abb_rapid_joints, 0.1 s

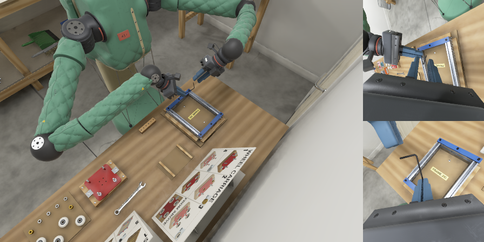R joints 74 54 -70 138 65 -66 36, 607 -70 136, 43 52 -74, 76 -65 -2, 2. L joints 84 40 -73 111 -57 79 -144, 633 4 203, -39 -53 -75, 44 61 -66, 22. Torso joints 590. Base. Camera 1018 -549 974, -32 37 -87, 74 67 2
T_ROB_R: MoveAbsJ [73.7,53.6,-69.8,138.0,65.4,-66.0,35.9], vmax, fine, tool0;
T_ROB_R: g_MoveTo 2.1;
T_ROB_L: MoveAbsJ [84.1,39.7,-73.0,111.0,-56.5,79.3,-144.1], vmax, fine, tool0;
T_ROB_L: g_MoveTo 22.3;
Set_torso [590.5];
Set_base [0.0,0.0,0.0];

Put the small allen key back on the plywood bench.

T_ROB_R: MoveAbsJ [76.7,48.7,-72.0,132.0,65.3,-74.6,44.2], vmax, fine, tool0;
T_ROB_R: g_MoveTo 0.1;
T_ROB_L: MoveAbsJ [87.2,40.8,-74.7,111.9,-60.6,83.0,-143.2], vmax, fine, tool0;
